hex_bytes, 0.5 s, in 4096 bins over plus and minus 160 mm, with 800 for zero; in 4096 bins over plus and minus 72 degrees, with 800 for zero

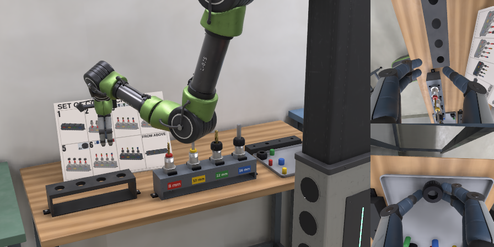R 524 845 1954, 0 100 0, 50 1 -87, 34, tips 0 -26 145, 12 26 146, -12 25 146. L -276 632 1601, 0 100 0, -14 1 99, 41, tips 0 29 145, 12 -28 147, -12 -29 147. Base. Camera 1690, -1 35 94, 100 3 0

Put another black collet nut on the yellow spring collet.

6777634627FE7FE64AD91800800800800800800800800800800800800800800800AC7800800800800800800800800800800800800
